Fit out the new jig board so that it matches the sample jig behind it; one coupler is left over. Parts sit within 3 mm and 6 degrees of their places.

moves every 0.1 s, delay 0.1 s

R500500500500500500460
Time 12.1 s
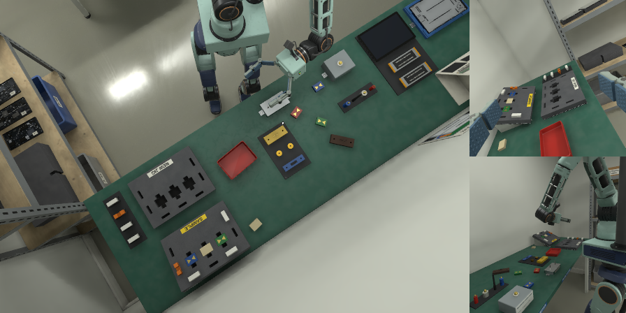C584 R519736341421516440444523580138e546655427

R499502497501500500460
R497505492501500499460
R493509484502501498460
R490513476504501497460
R488517469505501497460
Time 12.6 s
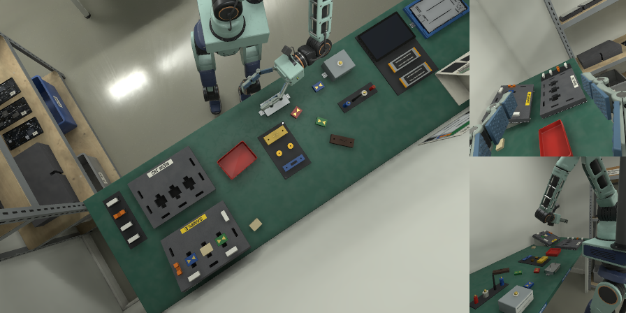C584 R517739336421518441445521581093e547656424

R486520465505500496470
R486520467505500496500
R488517471505500496500
R491513478504500497500
R494509485502500498500
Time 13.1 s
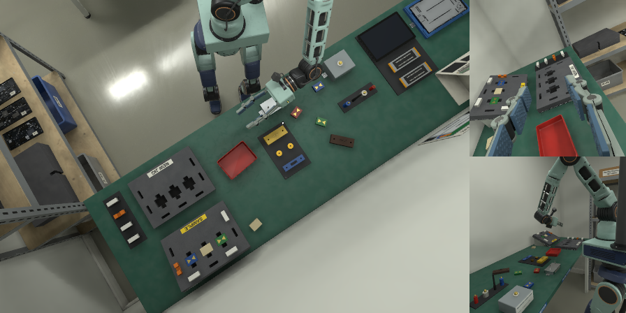C584 R510749318421528445448517584056e552661411

R497505492
hold
R501500500500499499500
hold
R500500500
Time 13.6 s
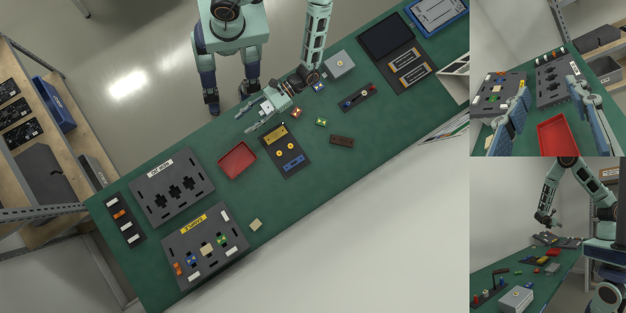C584 R508751315422530445448517584056e552662408

B501498503
B505493511
B509487521
B514481531
B517475539
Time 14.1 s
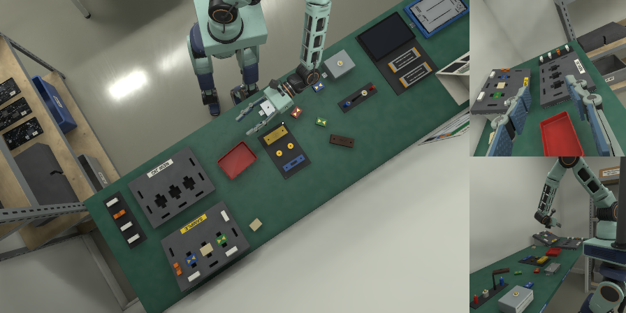C584 R510751313425530442444517581056e550662408

B520471545
B523469550
B524468553
B524468552
B522469549
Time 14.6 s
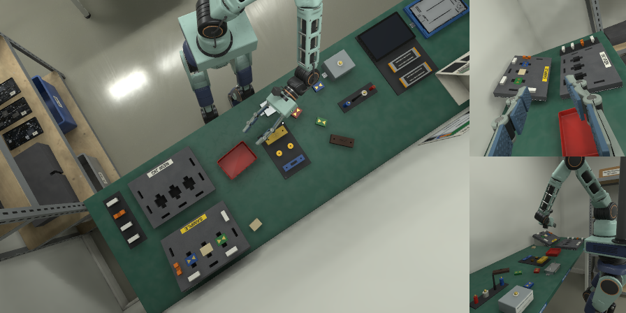C584 R518751303437530429430517570056e540662404

B520472546
B517476539
B514481531
B509487521
B504493511
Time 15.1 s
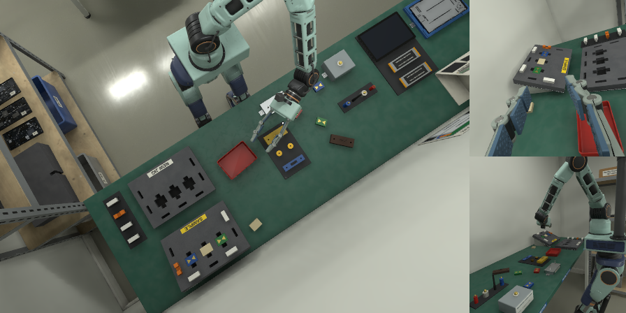C584 R526751296448530420420517558056e531662399

hold
hold
hold
hold
R500500499
R500502492501500500500
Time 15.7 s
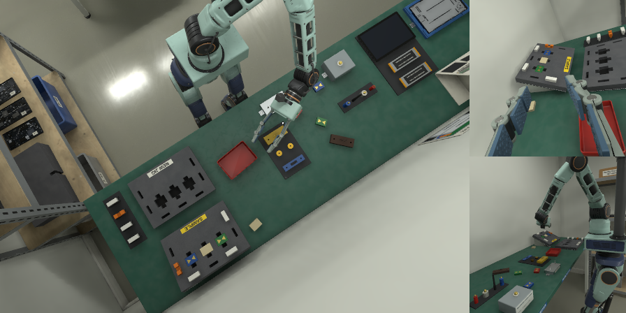C584 R526751296449530420420517558056e531662399

R499504483503501499500
R499506471505501498500
R499508461507501498500
R499510454508502498500
R499511451508502497500
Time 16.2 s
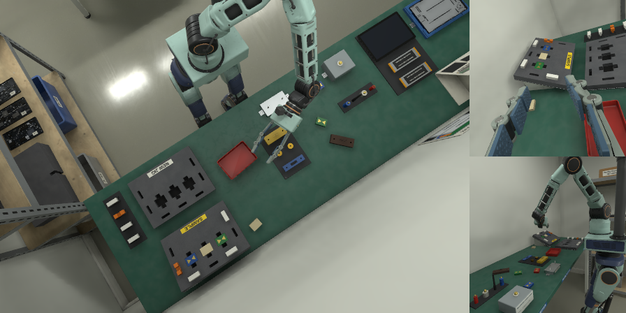C584 R525753284448537423421515560056e533663389

R498510449508502497500
R498510449508502497500
R498511449508502496500
R499511449508502496500
R499510449508502496500
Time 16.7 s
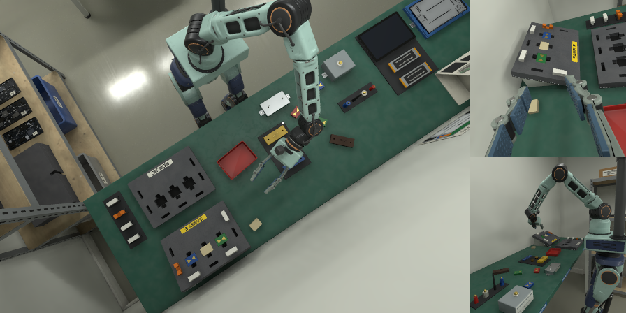C584 R524759257446551433426509566056e534668365

R499510450508502496500
R499511450508502496500
R499512449508502496500
R499517450507502496500
R499524455506501496500
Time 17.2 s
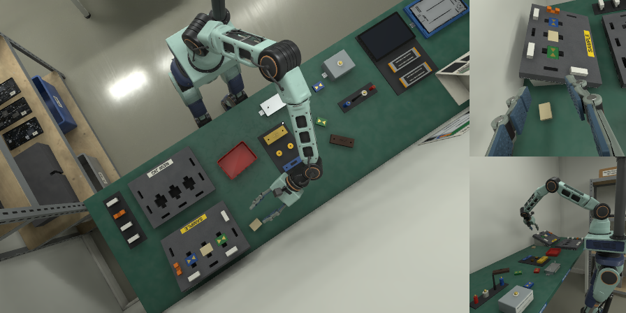C584 R523766226446565446431502572056e527685332

R499536469505501497500
R500544483502500498500
R501547493
R501542498500499499500
R501531500
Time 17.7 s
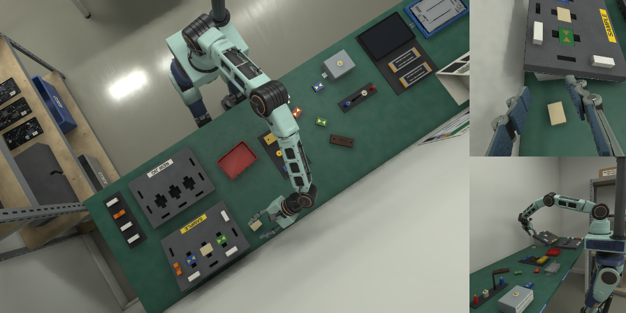C584 R522784214447570452432500573056e524702321

R501520501
R501509501
hold
R500500500
hold
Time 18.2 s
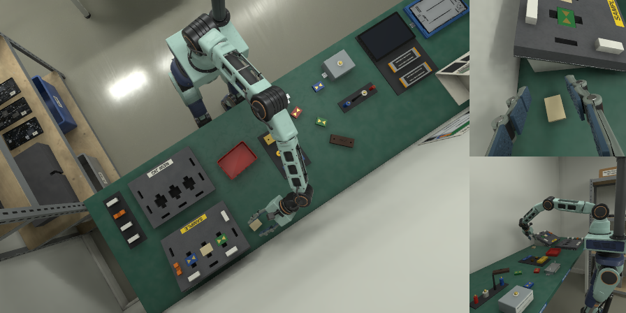C584 R523794214448570451432500573056e525707320

R500502500
R500507500
R500515499
R501525498
R501530498
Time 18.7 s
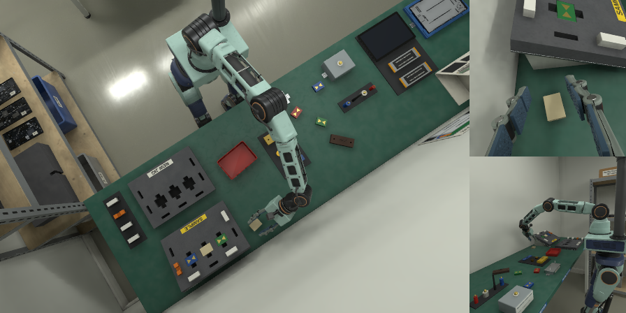C584 R523799214448570451432500573056e525710319

R501526498
R501517499499499500500
R501509500
hold
hold
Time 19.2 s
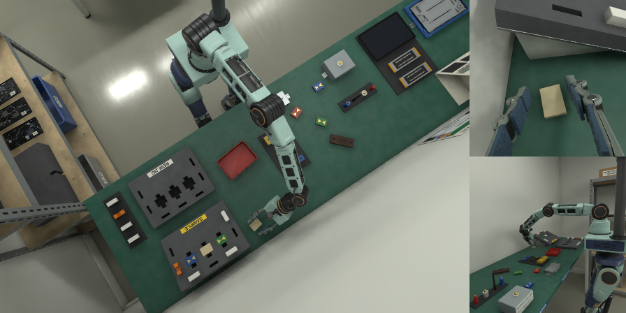C584 R523809213448570451431500573056e525719318

hold
R501506501501500499500
R501513501
R500516501
R501514500500499500500
R501508500
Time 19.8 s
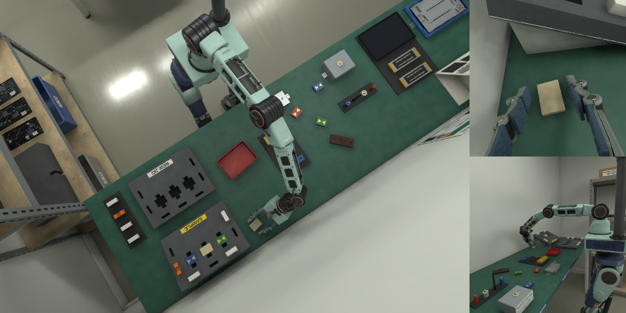C584 R523813213449571451431500573056e525723317

hold
hold
R500500500500500499468
R500500500
R500499500500500500500
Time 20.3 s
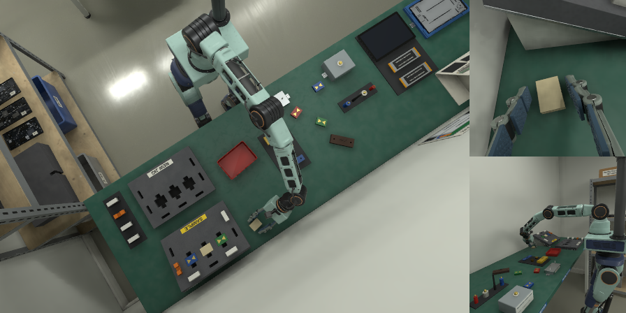C584 R524815213449571451431500572056e525724317

hold
hold
hold
hold
hold
R500492500
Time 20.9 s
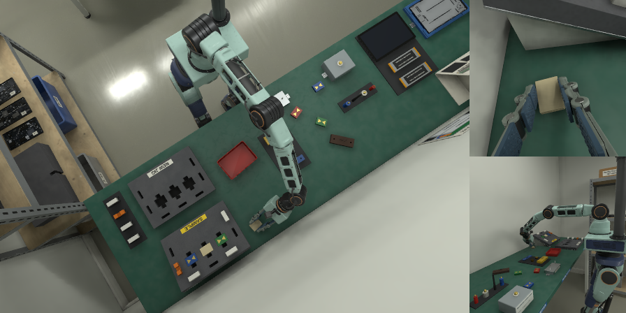C584 R524815213449571451431500572035e525724317

R500481500
R500467500
R500457500
R500448500
R500445500
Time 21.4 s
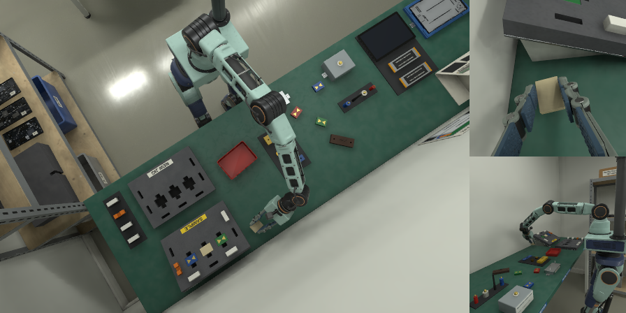C584 R524802213450571450430501572035e525713318

R499446500
R496448501
R483456507500502500500e495465512
R469467512500503501500
R458488517500503501500
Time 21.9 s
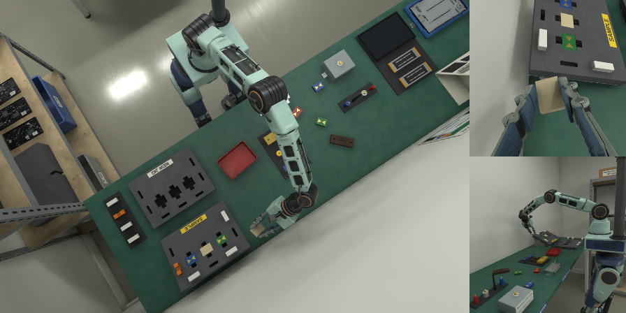C584 R521774215449571451431501573035e522693323

R453506519500503501500
R450514520500503501500
R451515520500504500500
R451515520501504500500
R451515519501503500500
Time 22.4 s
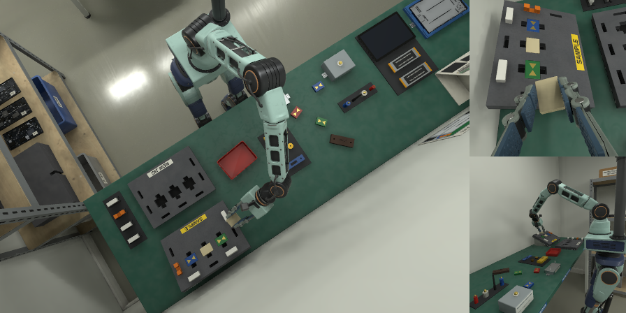C584 R495775225446570453435501576035e518678330

R450515520500504500500
R452515520500504501500
R452517519500503501500
R452518519500503500500
R452519519500503500500
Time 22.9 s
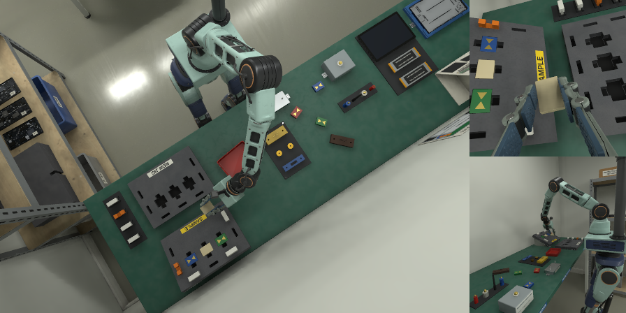C584 R469784235443570457440500580035e515676330

R453520519500503500500
R453521519500503501500
R455521518500503501500
R459522517500503500500
R464522515500502500500
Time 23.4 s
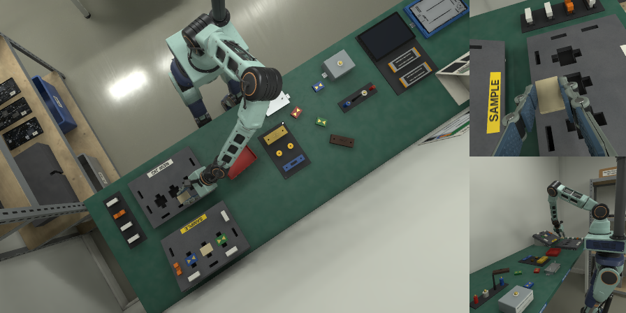C584 R442795246441570460444500583035e517683325

R476520510
R489515505500501501500
R497508502
hold
hold
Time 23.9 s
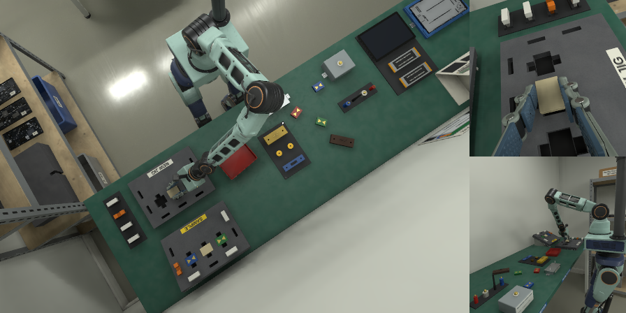C584 R431805251439570462446500584035e520695320

hold
R500501500500500499500
R500504500
R500506500500499499500
R500506499500499499500
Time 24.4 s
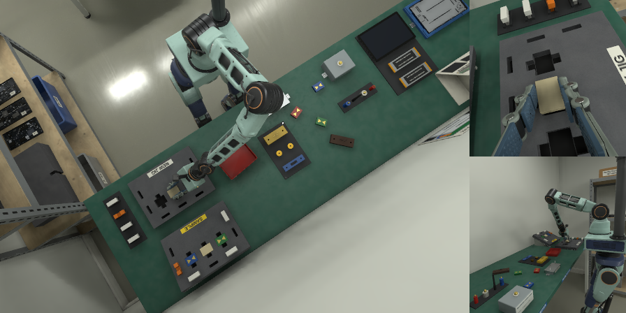C584 R431806251440570461446500584035e520695320

R500505499
R500505499500500499500
R500506500
R500506500
R500505500
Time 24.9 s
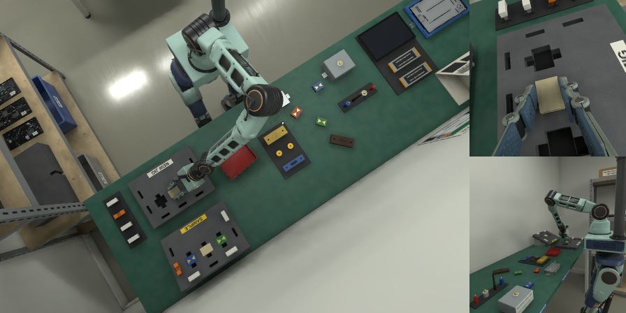C584 R431809250442571461446501584035e520698319

R501505500
R501506500
R500505500
R500503500
hold
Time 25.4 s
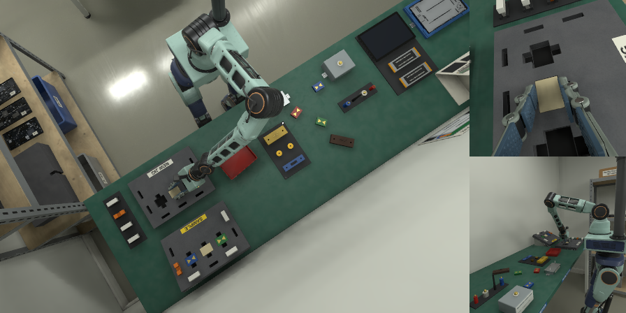C584 R431812250441571461446501584035e521701319

hold
R500501500500500500515
R500501500500500500506
hold
hold
R500498500
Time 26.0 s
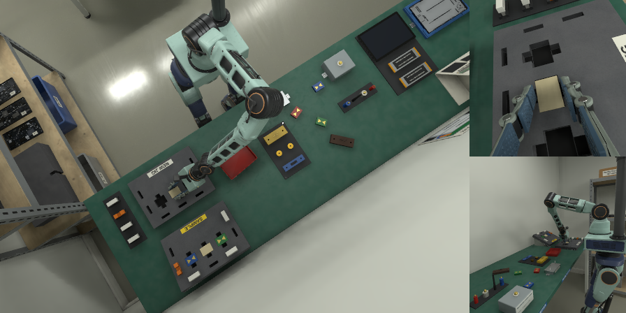C584 R431812250441571461446501584041e521702318

R500491500
R497483498500500500495
R488478492
R477478484
R466486475500500501500
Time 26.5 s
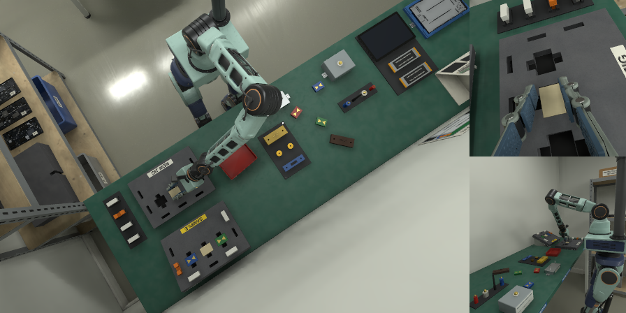C584 R429805249441571461446501584036e517695318

R459495470
R457500468499500501500
R456499468
R457500469499499501500
R456500468499499501500
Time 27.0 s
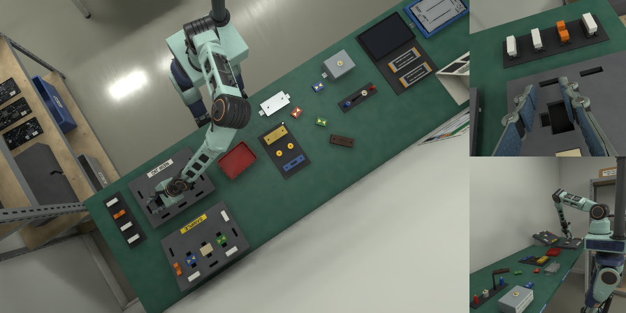C584 R408802234440570461446500584036e493693308

R458501468499499501500
R458500469
R462501472499500501500e457518494
R466502475498500501500
R478505482
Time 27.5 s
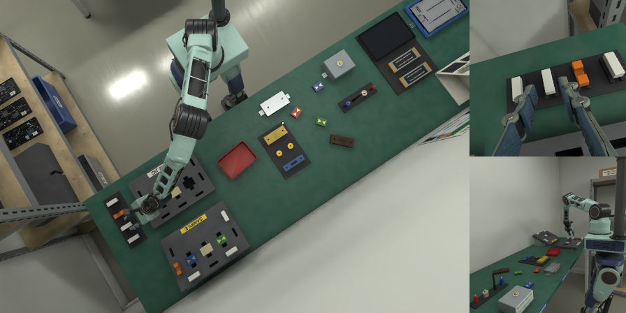C584 R384801217438568461446499584036e463699302

R487506490
R496505496
R500502498
hold
hold
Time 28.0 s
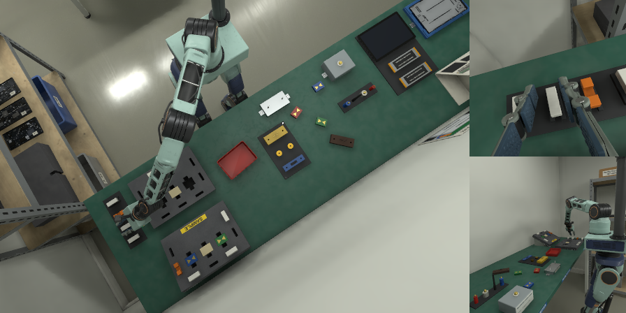C584 R377803212438567460446500584036e456705302

hold
R501501500
R500505500
R500510501
R500515501
R500516500
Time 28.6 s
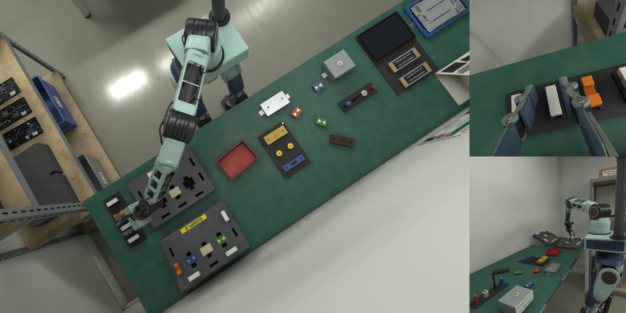C584 R377805212438567460446500584036e456706301

R500513500
R500510500500499499500
R500505500
hold
hold
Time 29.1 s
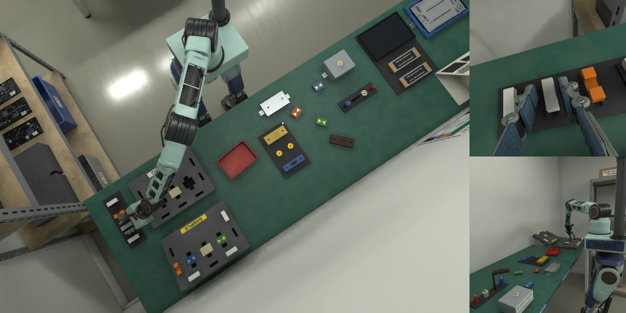C584 R377812212439568459445501584036e456711300

R500500500500500500472
R500500500
hold
hold
hold
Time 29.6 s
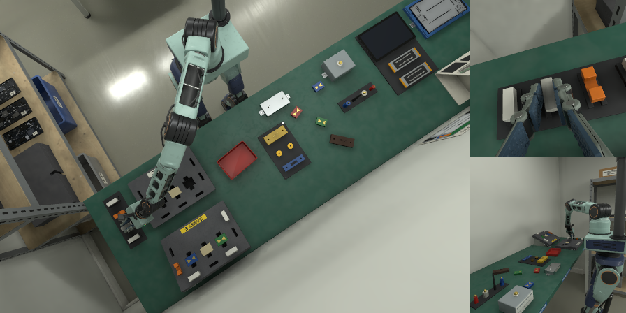C584 R377812212439568459445501584018e456711300

hold
hold
hold
R500493500
R501484500
R507472501
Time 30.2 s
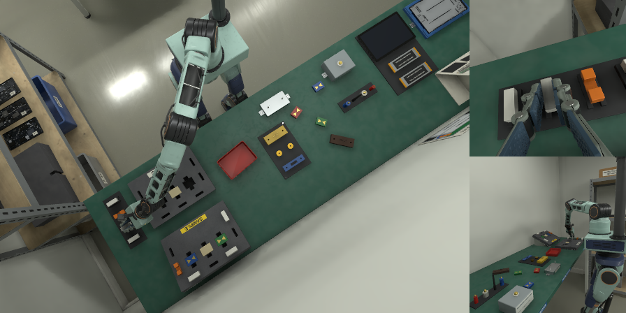C584 R377810212439568459445501584017e456710300

R514467504
R529474508
R541487512
R548495513500501501500
R550499513
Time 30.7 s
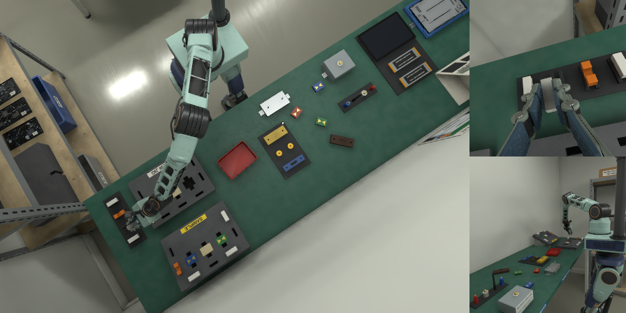C584 R392798216439568459445502583017e467696303

R548500513501501501500
R547502513
R543505512
R537508510
R522511506500500501500
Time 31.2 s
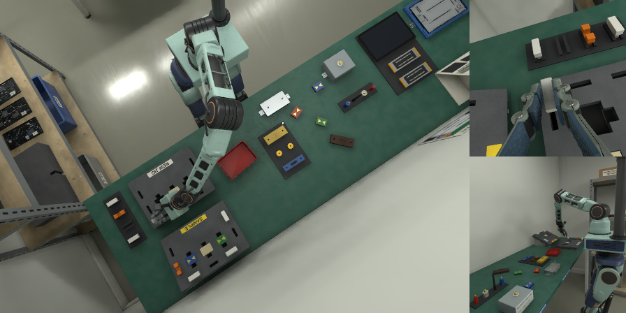C584 R417799223438567459445501584017e490692307

R510513503
R503508501
R501502500
hold
hold
R500501500
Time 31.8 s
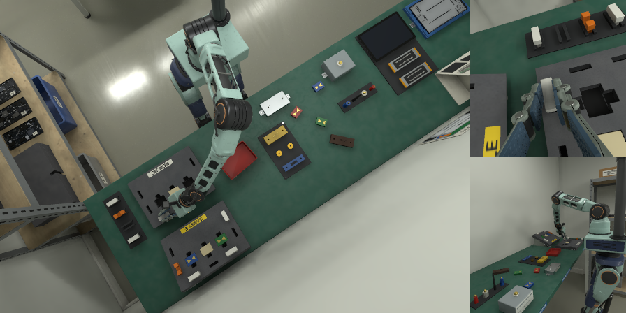C584 R422803224438567459445500584017e497696308

R500503500501500499500
R500505500
R499505500
R500506500500500499500
R500506500
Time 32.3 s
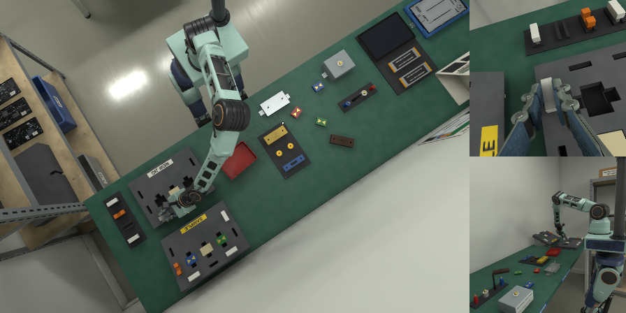C584 R421805224439568460445500584017e495696307

R500506500
R500505500
R500505500
R500505500
R500504500
